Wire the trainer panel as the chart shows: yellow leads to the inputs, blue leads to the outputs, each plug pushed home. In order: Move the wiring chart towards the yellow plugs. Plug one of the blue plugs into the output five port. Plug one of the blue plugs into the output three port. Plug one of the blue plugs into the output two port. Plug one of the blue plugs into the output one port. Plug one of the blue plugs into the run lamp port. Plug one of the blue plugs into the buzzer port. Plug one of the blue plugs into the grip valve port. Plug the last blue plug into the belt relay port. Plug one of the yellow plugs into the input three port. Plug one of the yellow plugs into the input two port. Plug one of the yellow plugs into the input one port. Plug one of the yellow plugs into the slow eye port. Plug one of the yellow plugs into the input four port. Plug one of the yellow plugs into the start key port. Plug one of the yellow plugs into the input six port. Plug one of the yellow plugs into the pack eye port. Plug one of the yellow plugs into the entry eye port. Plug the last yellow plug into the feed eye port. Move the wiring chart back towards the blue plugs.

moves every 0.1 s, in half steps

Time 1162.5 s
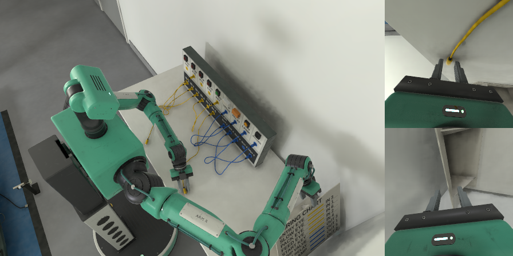C556 R619762336541585468453550573044e541707279 L492830373517577438596501528029e433781486

hold
L497500501
hold
L497502501
L498502499
L498502499
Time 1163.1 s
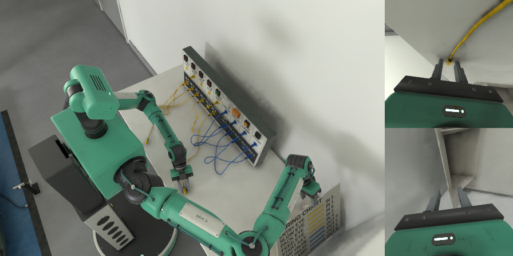C556 R619762336541585468453550573044e541707279 L492830373517577438596501528029e433781486

L498502499
L497502501
L497502501
L497502501
L497502501
L497498501
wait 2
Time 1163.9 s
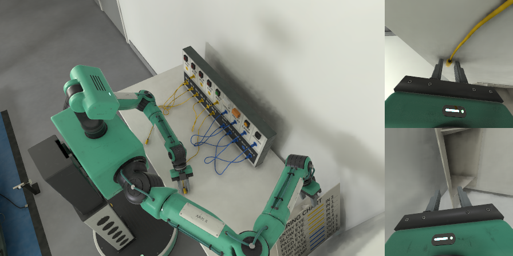C556 R619762336541585468453550573044e541707279 L492831373517577438596501528029e433781486

hold
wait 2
L498498499500500500494
hold
L498498499499502497500
hold
